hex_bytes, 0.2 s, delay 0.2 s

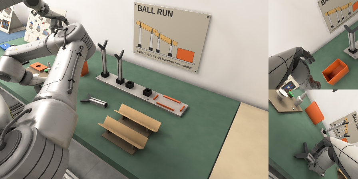R -371 568 697, 31 93 -21, 57 -1 82, 20, tips 16 32 135, 25 70 136, 7 67 136, -11 43 71. L -388 374 1014, -1 100 0, -59 0 -81, 69, tips 12 -8 134, 25 -94 135, 7 -94 135, -11 -44 71. Base. Camera 1387, 1 58 81, 100 -1 0

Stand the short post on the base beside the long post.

7BF7FF758800800800DA68068247F88017EC8048007EF7FB80080080080080080080080080055C800800800800800800800800800800800800800800800
